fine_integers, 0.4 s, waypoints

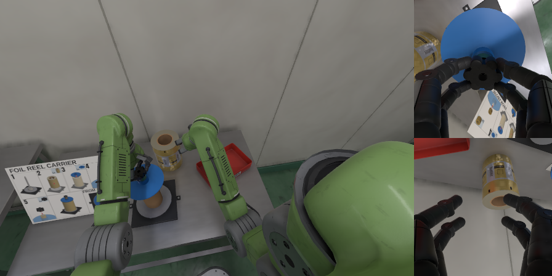R 569 -213 341, 56 -2 -83, 2 100 0, 55, tips 18 -35 146, 18 36 147, -18 36 147, -18 -36 147. L 566 17 299, 0 0 -100, -64 77 0, 28, tips 18 22 145, 18 -21 145, -18 -22 145, -18 21 145. Base. Camera 105 -39 926, 58 -32 -75, -48 -88 0
56852,-21261,34053,293,25489,-132,5526,1842,-3548,14637,1842,3578,14675,-1842,3580,14675,-1842,-3575,14675,56562,1673,29854,-10614,29521,12,2786,1799,2247,14528,1842,-2139,14523,-1842,-2204,14520,-1842,2080,14531,0,0,0

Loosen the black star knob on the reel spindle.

56769,-21232,34051,374,25480,-95,5434,1842,-3482,14633,1842,3563,14685,-1842,3565,14685,-1842,-3564,14685,56364,1584,29919,-22158,22248,8,1324,1899,-253,13428,1842,1479,12707,-1842,1446,12692,-1842,-1507,12725,0,-53,2
